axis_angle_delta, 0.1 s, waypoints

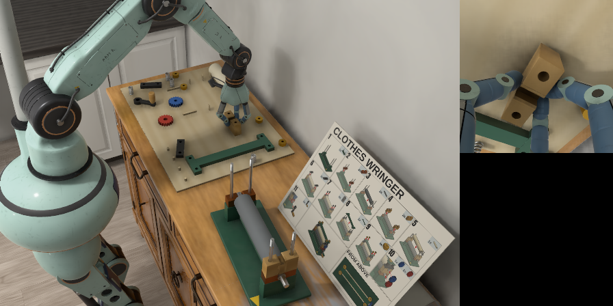R 543 82 42, 0 0 -100, 100 -1 0, 18, tips 0 -24 146, 9 11 142, -9 11 142. Base. Camera -50 -1070 1061, 33 67 -67, 90 -44 1

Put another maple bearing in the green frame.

position: 0.0 0.0 0.0; rotation: -0.09 0.37 -0.92 0.8; gripper: 0.3; thumb: 0.0 1.7 -0.7; index: -0.7 -1.0 -0.5; middle: 0.6 -0.9 -0.5
base: 0.0 0.0 0.0
